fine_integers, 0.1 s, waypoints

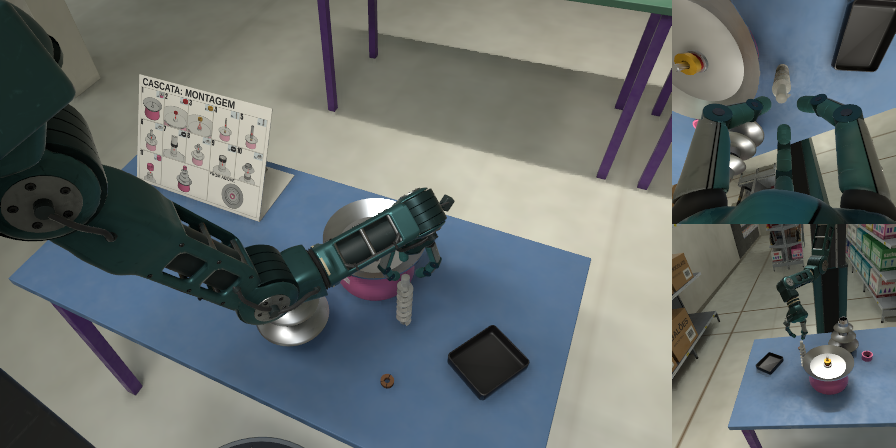R 475 -224 932, -1 0 -100, -86 -50 0, 36, tips 0 -26 152, 23 13 153, -23 13 152. Camera -120 -413 1781, 57 32 -75, 42 -91 -7
47521,-22406,93199,27228,-15656,-111,3637,0,-2626,15235,2311,1334,15260,-2296,1326,15241

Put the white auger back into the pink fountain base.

47480,-22402,92645,27205,-15670,-99,3624,0,-2585,15200,2319,1366,15205,-2296,1353,15193
